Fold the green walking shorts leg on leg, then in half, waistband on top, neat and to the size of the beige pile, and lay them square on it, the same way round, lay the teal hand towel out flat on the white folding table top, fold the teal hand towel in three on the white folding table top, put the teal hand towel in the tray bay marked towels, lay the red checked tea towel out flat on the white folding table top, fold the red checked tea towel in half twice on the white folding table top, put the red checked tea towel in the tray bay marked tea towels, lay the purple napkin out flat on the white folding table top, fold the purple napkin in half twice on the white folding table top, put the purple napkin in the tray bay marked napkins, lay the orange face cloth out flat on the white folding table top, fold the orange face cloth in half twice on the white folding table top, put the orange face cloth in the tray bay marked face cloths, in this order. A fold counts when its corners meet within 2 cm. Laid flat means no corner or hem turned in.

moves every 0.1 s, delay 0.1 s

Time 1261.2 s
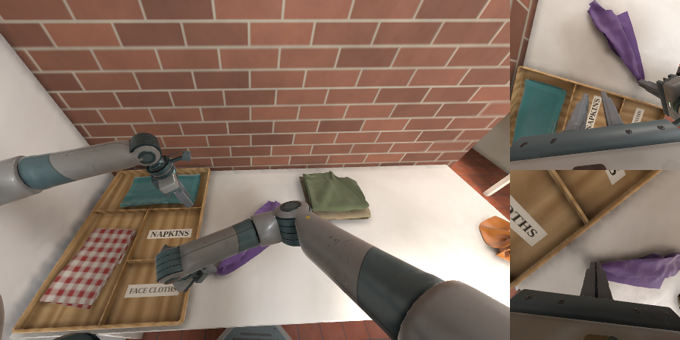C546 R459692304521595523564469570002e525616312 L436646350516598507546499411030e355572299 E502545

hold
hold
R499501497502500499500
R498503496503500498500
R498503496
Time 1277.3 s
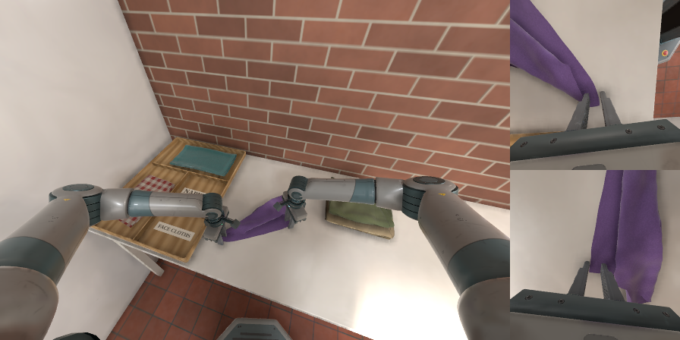C546 R537698356499600502468498595028e606596317 L462698337501600503475503403026e384601315 E502545

hold
R501504497 L499502499499500500497
hold
hold
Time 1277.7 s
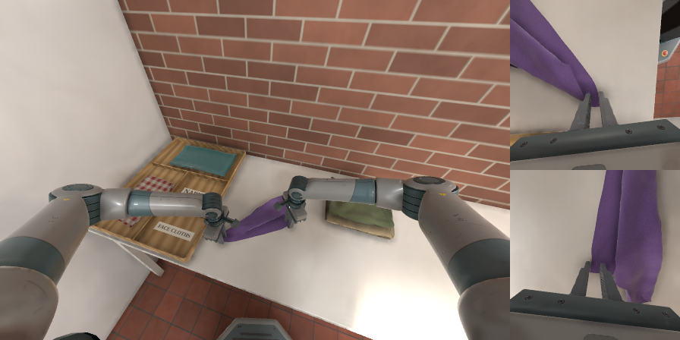C546 R537698356499600502468497595023e606596317 L462698337501600502475502403019e384601315 E502545

R501504497499500500493 L499502499500500501497
hold
hold
hold
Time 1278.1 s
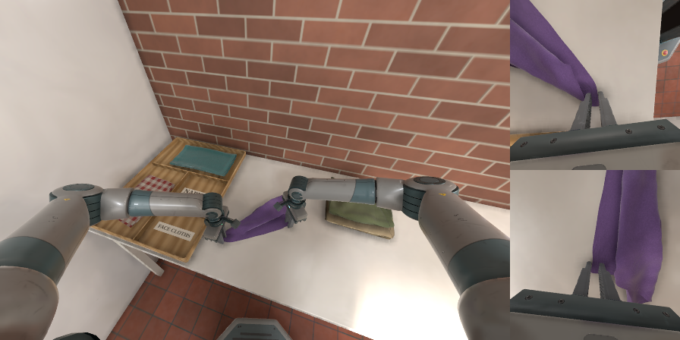C546 R537698356499600502468498595018e606596317 L462698337500600502475502403017e385601315 E502545

R501504498500500499492 L499502499500500500493
hold
R500503499500500499495 L499501499499500500493
hold
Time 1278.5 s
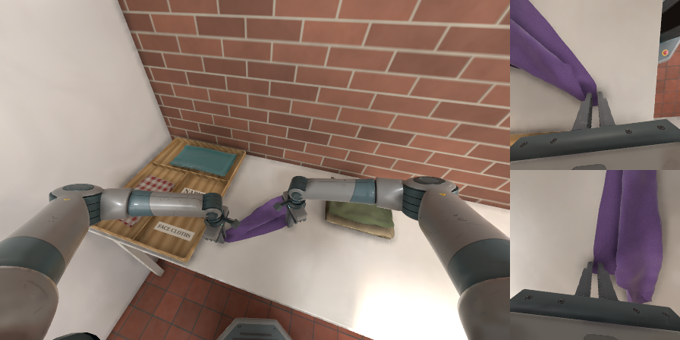C546 R537698356499600502468498595008e606596317 L462698337501600503475503403011e384601315 E502545

R500501499499500500500 L499500500499500500495
R500500499 L499500500500500500495
R500499499 L499500500500500500495
hold
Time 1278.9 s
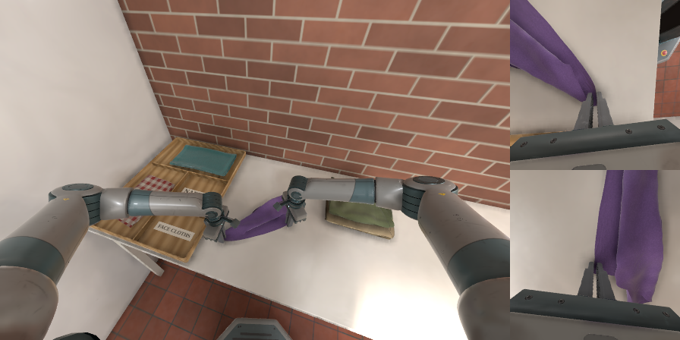C546 R536697355499600501468498595007e606596317 L462697337501600502474502403009e384601315 E502545

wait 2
R501493499500500500495 L499492499
R501485498 L499484499500499501500
R501475498500501500500 L500474500500496501500
R500469498499503500500 L502468500499494501500
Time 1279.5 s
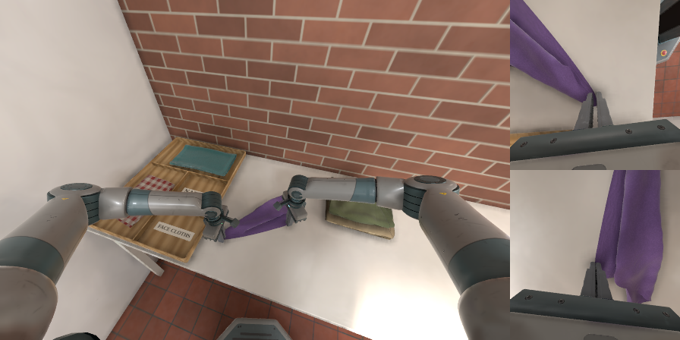C546 R537695355499600501468499595001e607594317 L462695337501600502475502403009e384599315 E502545

R499469498e503483506 L502470501499493501500
R498474499499503499500 L503475501498493500500
R498483499499502499500 L501484501
R499491499
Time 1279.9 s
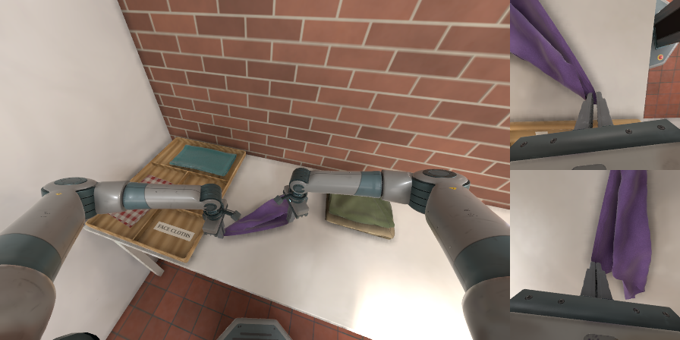C546 R536687355499600501471499596001e608590318 L462687337500600501481501402009e383596316 E502545

L500496499
hold
hold
hold
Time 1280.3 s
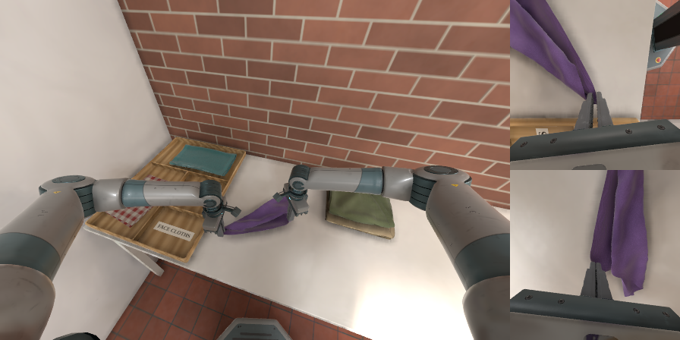C546 R536685355500600500472500596001e608589319 L462685337500600500483500401009e383595317 E502545

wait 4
R501489499500502500500 L501490501501496500500
R502478500500503500500 L501479503500492500500
R503464500500505500500 L503464506500487500500
R504454499500506500500 L504454507500483501500e501479510
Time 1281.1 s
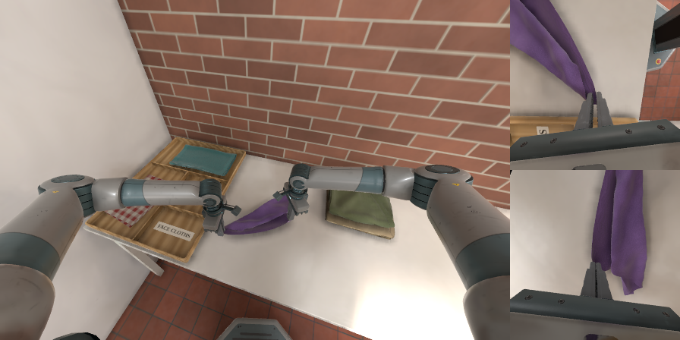C546 R536682355500600500473500596001e609588319 L463682338500600500487500401009e383595317 E502545

R505448499500508500500 L505448509500481501500e503476512
R507445499500508500500 L506445510500481501500e503475513
R507445499500507500500 L506445511500485500500e504474512
R507446499500507500500 L505445512
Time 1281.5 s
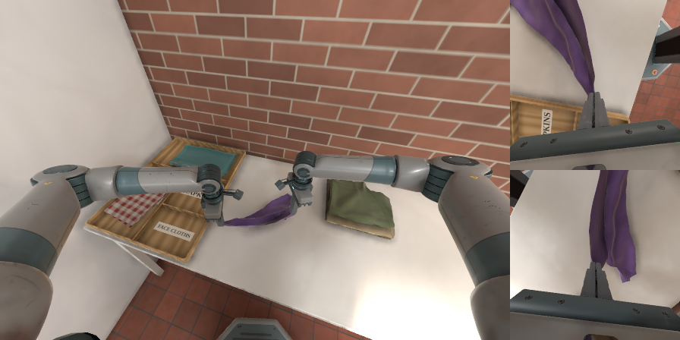C546 R538665355500600500481500598001e614578319 L464665341500600501508501400002e383586321 E502545

R507445499501506500500 L504445514501497500500
R508445498501506500500 L503447515501501500500
R508444499501506500500 L502446516502504501500
R508445499501506500500e508469499 L502446516502505501500
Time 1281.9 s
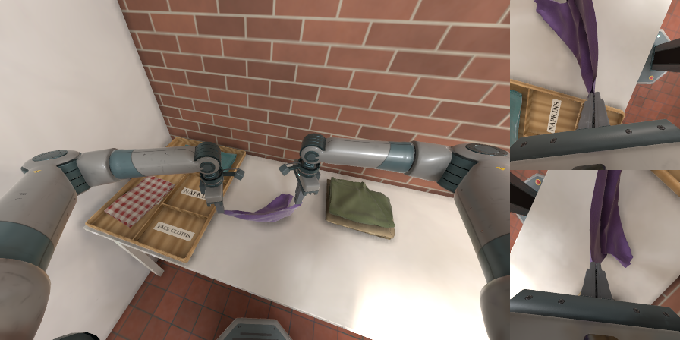C546 R540651355499600501487499599001e617571318 L465651345500600501512501401002e383579323 E502545

R507445501501506500500e507468499 L502446515502506501500
R506446502502506500500 L502447515501506500500
R505447503502506500500 L502447516501506500500
R503448503502506500500 L501448517502506500500
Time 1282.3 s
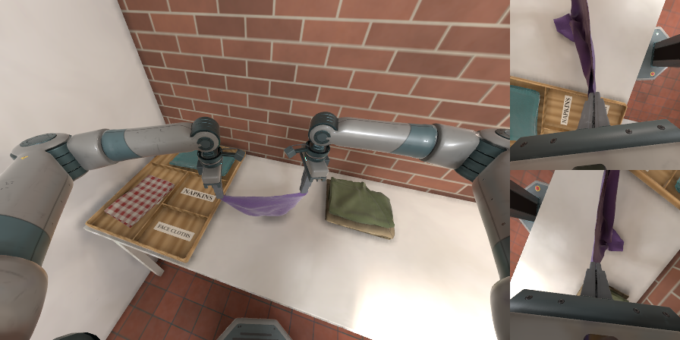C546 R542632355499600503494497600001e620560317 L466633351500600503506503400002e385567326 E502545

R502447503501506500500 L502447518502506500500
R502446504501506500500 L502446518502506500500
R502446504501505499500 L503446518502505500500
R501448504502505499500 L502447518502505500500
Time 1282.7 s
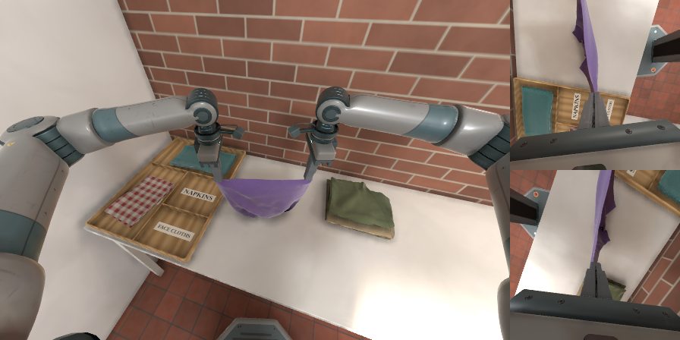C546 R543616357499600505501495600001e620551317 L467616357500600505499505400002e386558328 E502545

R500455503502505500500e495474501 L502454514502505500500
R500464502 L500463510e507477503
R500476500501503500500 L500476506
hold
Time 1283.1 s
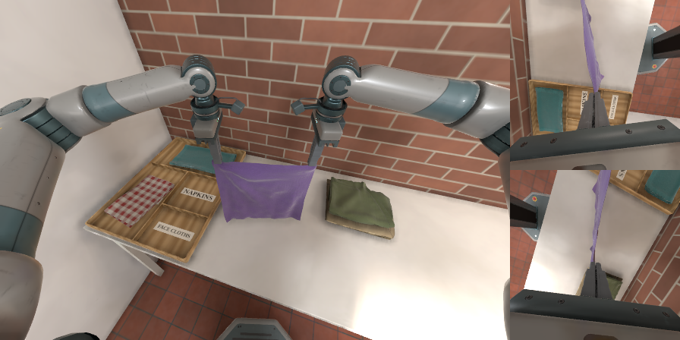C546 R543602358500600507506493600001e620543317 L467602362501600507495507400002e388550329 E502545

hold
hold
hold
hold
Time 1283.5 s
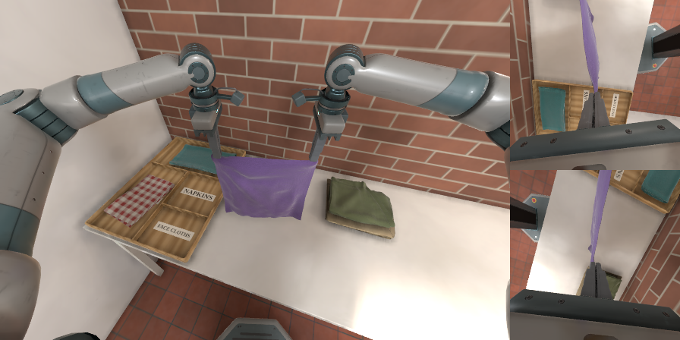C546 R544599358500600507507493600001e620542317 L467600362500600507494507400002e388549329 E502545

hold
hold
R499499498
L499499498500501500500
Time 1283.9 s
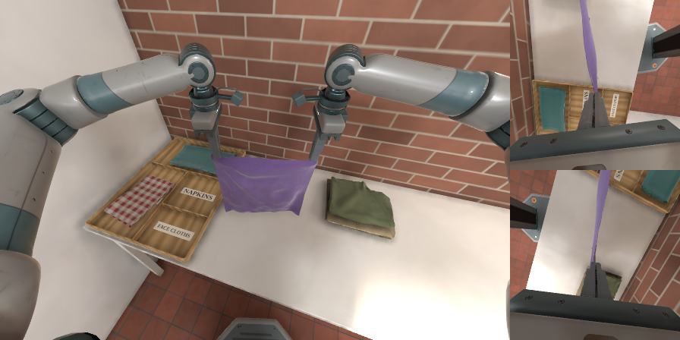C546 R544599358500600507507493600001e619542317 L467600362500600507494507400002e388549329 E502545

hold
hold
L500499499
hold
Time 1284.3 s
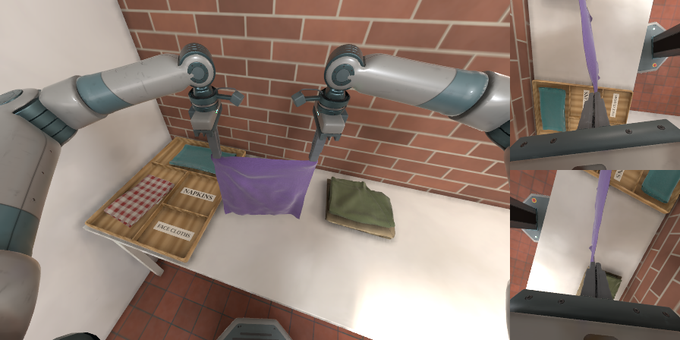C546 R543599358500600507507493600001e619542317 L467600362501600507494507400002e388549329 E502545

hold
hold
hold
hold
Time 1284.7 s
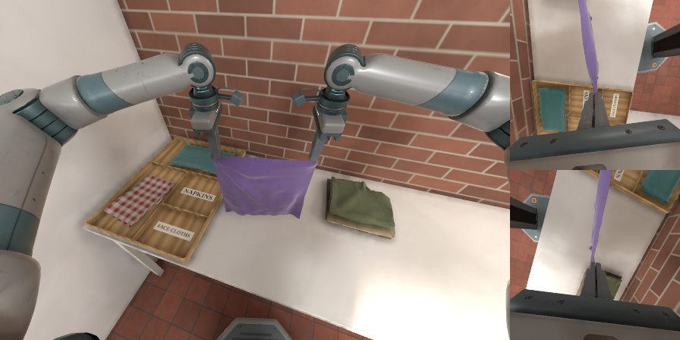C546 R543599358500600507507493600001e619542317 L467600362501600507494507400002e388549329 E502545

hold
hold
hold
hold
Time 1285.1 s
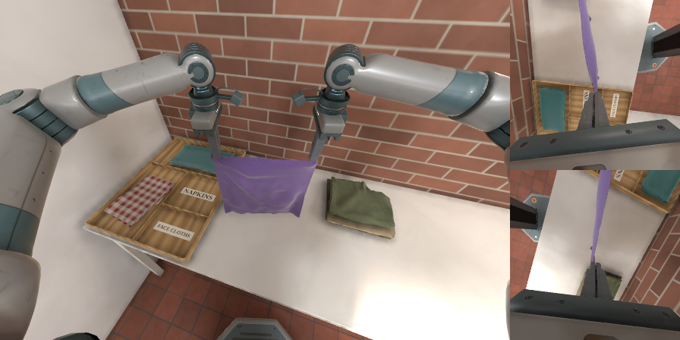C546 R543599358500600507507493600001e619542317 L467600362501600507494507400002e388549329 E502545

hold
hold
hold
hold
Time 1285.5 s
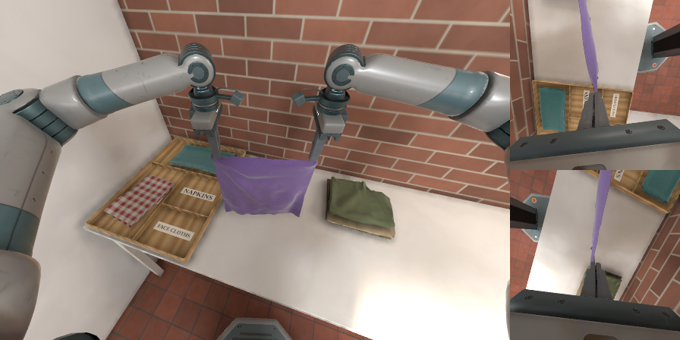C546 R543599358500600507507493600001e619542317 L467600362501600507494507400002e388549329 E502545

hold
hold
hold
hold
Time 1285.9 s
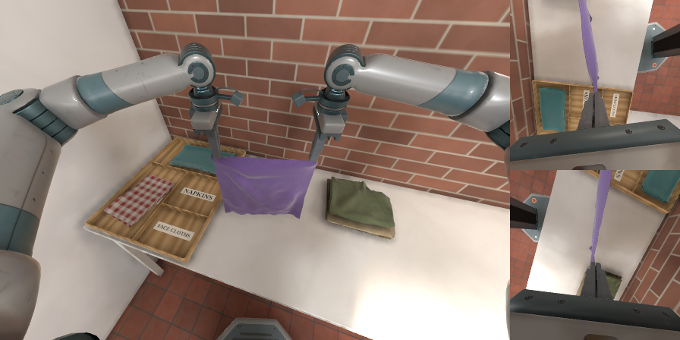C546 R543599358500600507507493600001e619542317 L467600362501600507494507400002e388549329 E502545

hold
B498507492
B496520477
B493535459
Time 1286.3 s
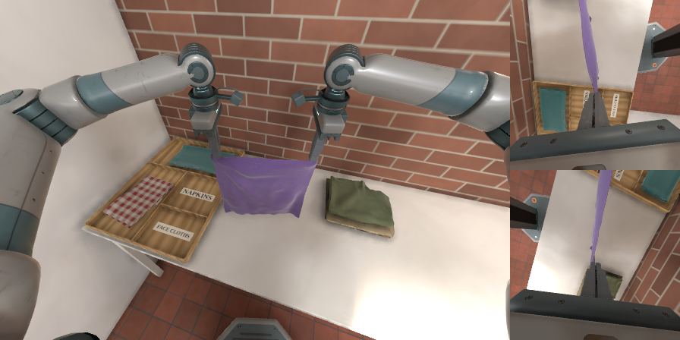C546 R543600358500600507507493600001e618542318 L467600362500600507494507400002e387549328 E502545

B491547446
B490553439
B490552439
B491545447
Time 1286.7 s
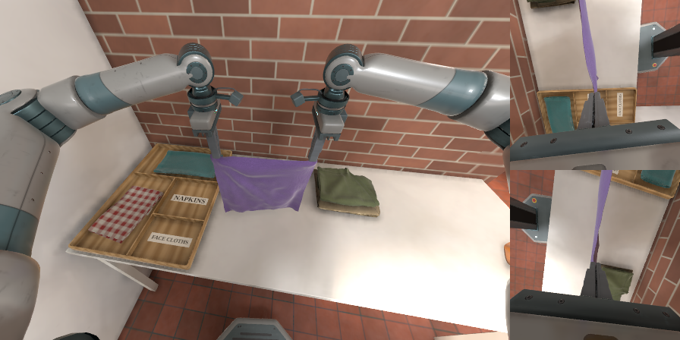C546 R543599358500600508506492600001e620542318 L467599363501600507494507400002e389549330 E502545

B494533461
B497516480
hold
hold
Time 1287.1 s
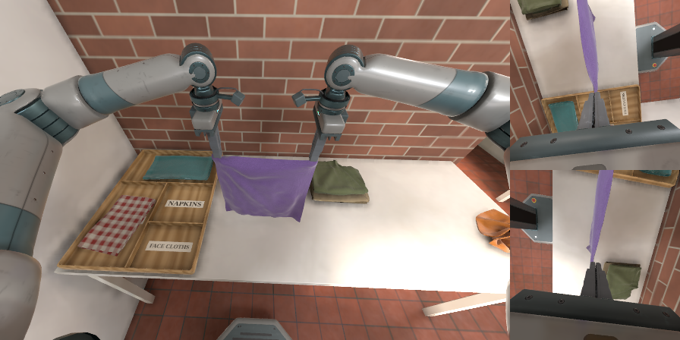C546 R544599359500600507507493600001e621542317 L468600363501600507494507400002e390549329 E502545

hold
hold
hold
hold
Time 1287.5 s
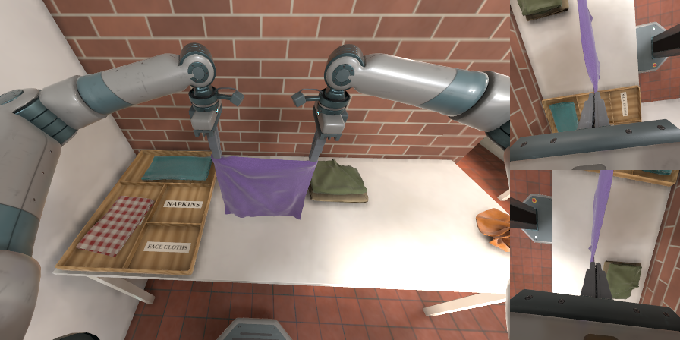C546 R543599358500600507507493600001e619542317 L467599362500600507494507400002e388549329 E502545

hold
hold
hold
hold
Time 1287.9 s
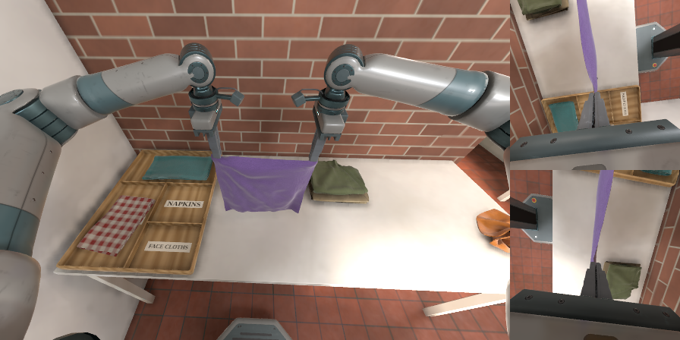C546 R543599358500600507507493600001e619542317 L467600362501600507494507400002e388549329 E502545

hold
hold
hold
hold
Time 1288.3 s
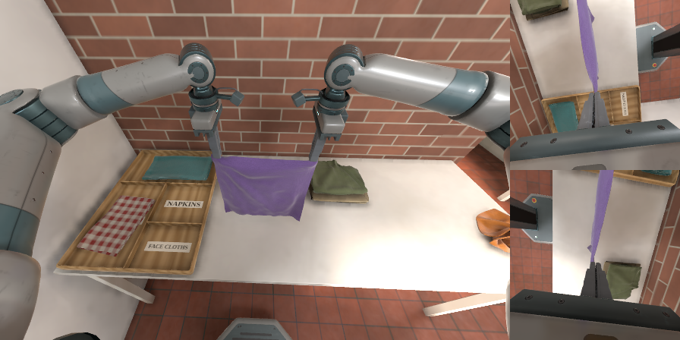C546 R543599358500600507507493600001e619542317 L467600362501600507494507400002e388549329 E502545

hold
hold
hold
hold
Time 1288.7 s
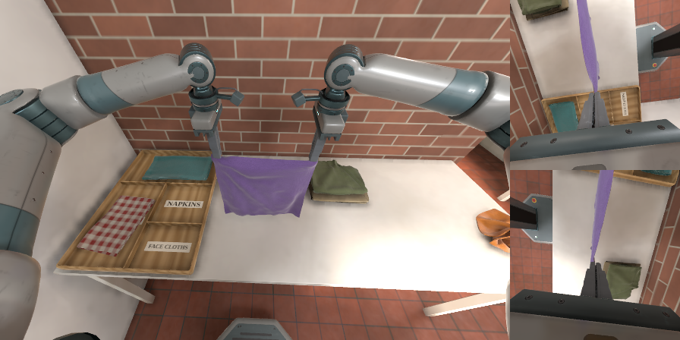C546 R543599358500600507507493600001e619542317 L467600362501600507494507400002e388549329 E502545

R500500505 L499501504
R500502513501500500500 L499502512501500500500
R500502524502499500500 L498504522502499500500
R500502532 L498504529
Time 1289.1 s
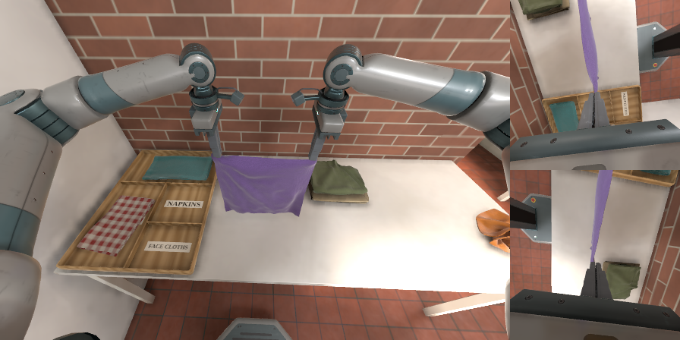C546 R543600362500600508506492599001e618543318 L467600366501600508494508400002e389549330 E502545

R499503535503499500500 L498504534503499500500
R499503536503499499500 L499504536503499500500
R498504537503499499500 L498504538504499500500
R499504537503499499500 L497503538
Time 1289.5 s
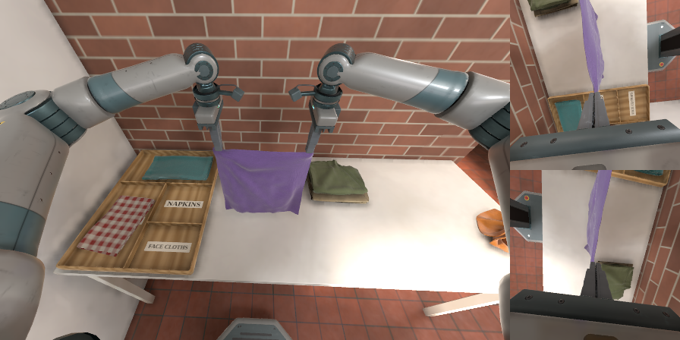C546 R543601372500600510505490599001e615544320 L467602375500600509495509401002e391550330 E502545

R500504538503499500500 L497503538503499500500
R501505538503499500500e483502510 L499503537503499500500
R502505539504499500500 L500503538504499500500
R502505539 L501504539504499500500
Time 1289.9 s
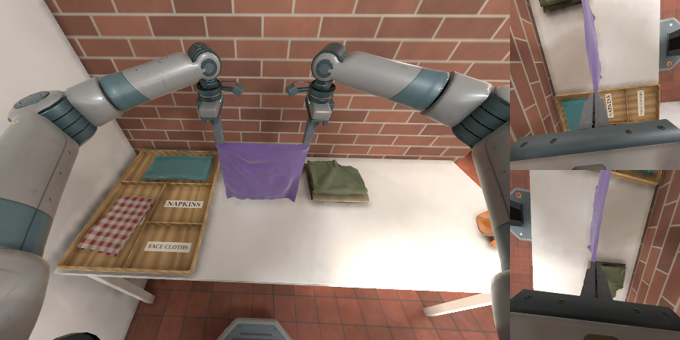C546 R543603385500599512504488599001e609545324 L466603389500599512496512401002e396551333 E502545

R502505539504500500500 L501505539504499500500
R501504539504500500500 L500505539504500500500
R502504540504500499500 L500505539504500500500
R502504541504500499500 L500505538504500500500
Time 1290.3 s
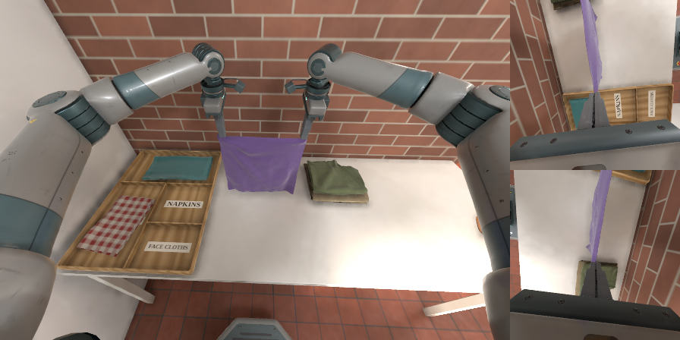C546 R544605398500599515504485599001e603546327 L466605402501599515496515401002e402552335 E502545

R501504540504500499500 L501505538504500500500e526500508
R501504538505500500500 L501504539505500500500e527499508
R501505538 L501504540505500500500e531499509
R501505538504500500500 L501504539
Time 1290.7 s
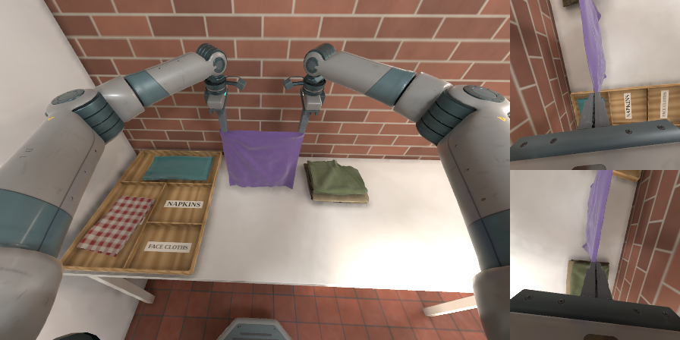C546 R544606409501598518503482598001e597547329 L466607412501598518496518402002e408552337 E502545

R501505533504500499500 L502503533504500500500
R501504526 L501502526
R500503516 L500501516
hold
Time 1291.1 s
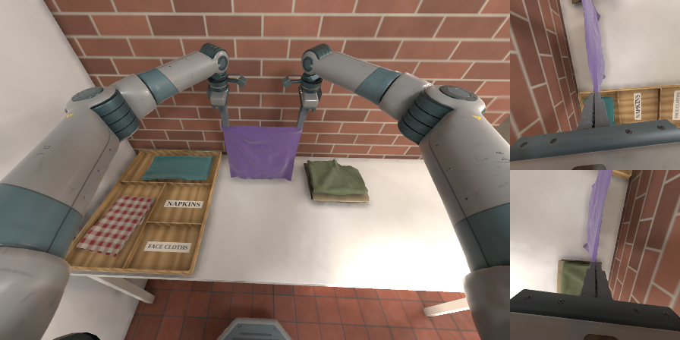C546 R544608420501598521503479598001e589548332 L467608423501598521496521402002e416551338 E502545

hold
L500498499
R500499499501500500500 L500498499501500500500
hold
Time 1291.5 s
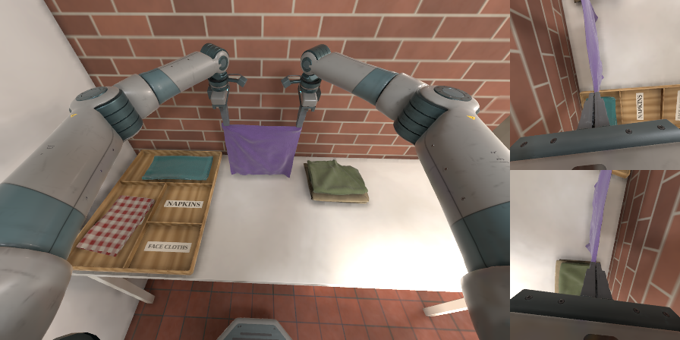C546 R544608421501598522503478598001e588548333 L467608424501598522496522403002e418551339 E502545

hold
L500499498
R500498498
hold
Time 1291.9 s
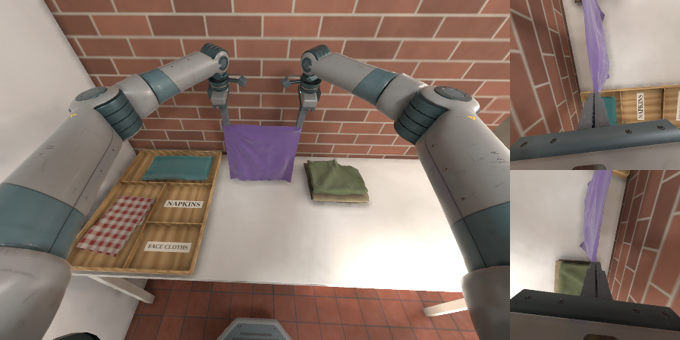C546 R544608421501597522503478597001e588549333 L467608425501597523496523403002e418551339 E502545

hold
hold
hold
hold
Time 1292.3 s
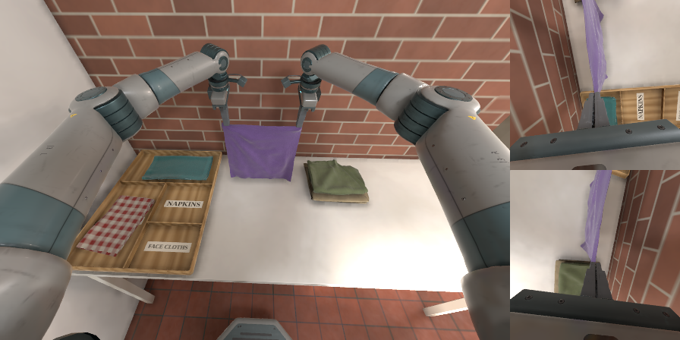C546 R544608421501597522503478597001e588548333 L467608424501597523496523403002e418551339 E502545

hold
hold
hold
hold
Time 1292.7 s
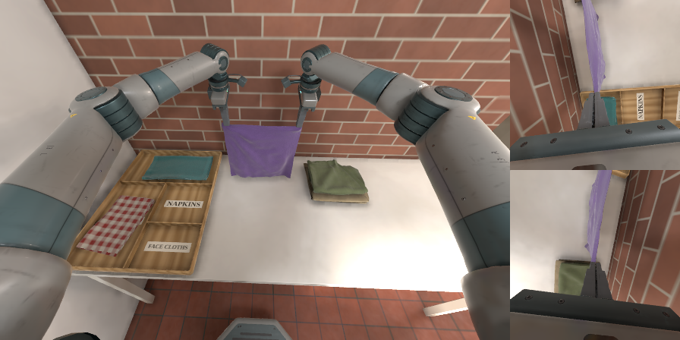C546 R544608421501597522503478597001e588548333 L467608424501597523496523403002e418551339 E502545

hold
hold
hold
R500500497 L500500497
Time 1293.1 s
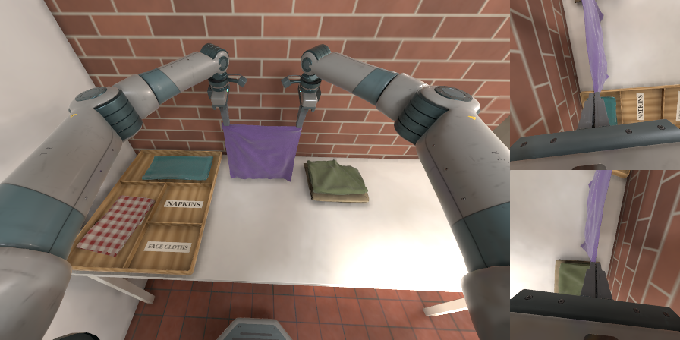C546 R544608421501597522503478597001e588548333 L467608424501597523496523403002e418551339 E502545

R500508491e503503499 L499509491
R499518483 L499521483
R499531472 L499533473
R498540464 L501541465
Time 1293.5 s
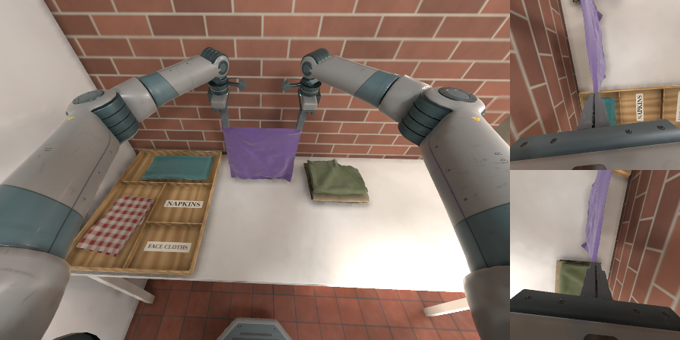C546 R544611419501597523503477597001e590549332 L467612422501597523496523403002e416553338 E502545

R500545457 L500546459e471528491
R501547453500500501500 L499549455500500500500e470528489
R501547450 L498548454
R500547449 L498546453
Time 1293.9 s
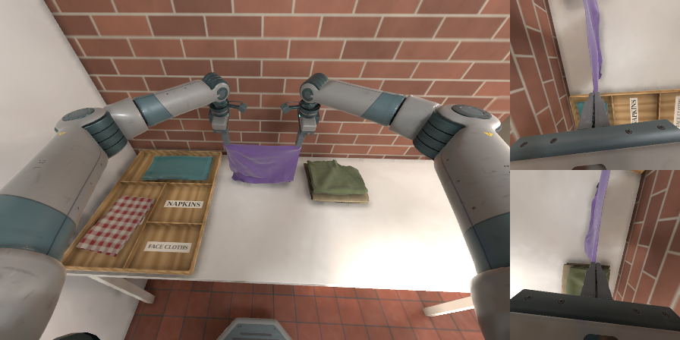C546 R544626406501597523503477597001e600556328 L467627410500597523497523403002e406561336 E502545

R498546450500500500500 L498545451500500500500
R497544451 L498545450
R498543451501500500500 L497545450
R499544450 L496546450500500499500
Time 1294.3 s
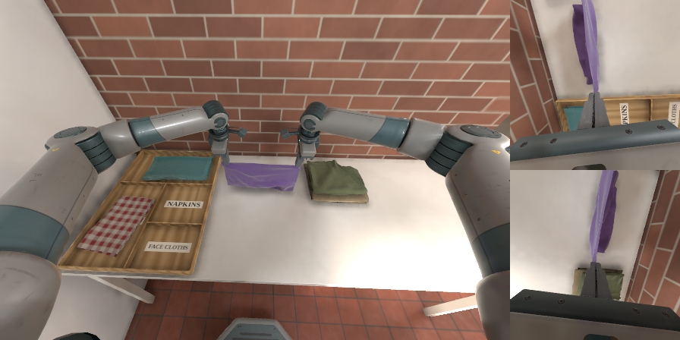C546 R544642389501597524503476597001e611566323 L466643394500597524497524403002e395573330 E502545

R500544450e517524486 L496546449501500499500
R499544451501500500500 L496545449e481526484
R499545451 L496543448501500500500
R499545451501500500500 L496543448501500500500
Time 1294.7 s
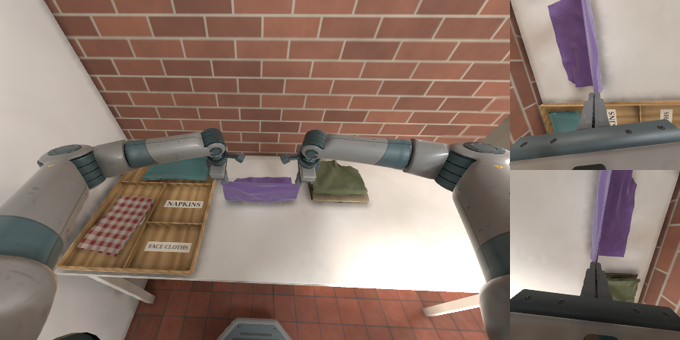C546 R543656375501597525503474597001e616574318 L465657379501597525497525403002e388581325 E502545

R498546451501500500500 L497544448501500500500
R497546451 L498545449501500500500
R496546450501500500500 L498544451501500500500
R495545450502500500500 L499543451502500500500
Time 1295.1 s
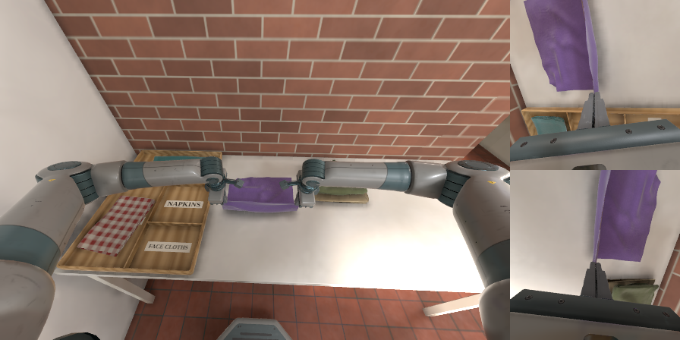C546 R543669362501596526503474596001e618581315 L464670365501596527497527404002e385588321 E502545

R495544450503500500500 L499542452503500500500
R496541451504500500500 L499542451504500500500
R498538449506500500500e503533481 L498540450505500500500
R498533448507500500500e504533480 L497536450506500500500
